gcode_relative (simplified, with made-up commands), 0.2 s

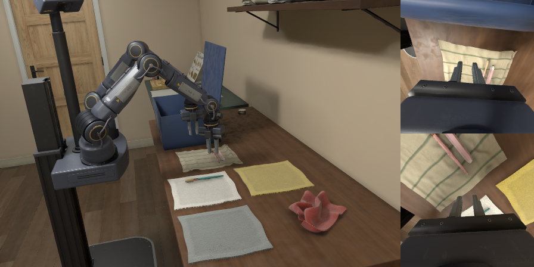R 565 -153 86, 0 0 -100, 80 -60 0, 24. L 517 69 113, 0 0 -100, 100 0 0, 23. Base. Camera 247 -1635 711, 17 93 -33, 98 -20 -8

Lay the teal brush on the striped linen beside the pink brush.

T1 G91 G1 X-7.1 Y-16.3 Z3.1 A-0.1 B0.0 C-7.2 S24.2
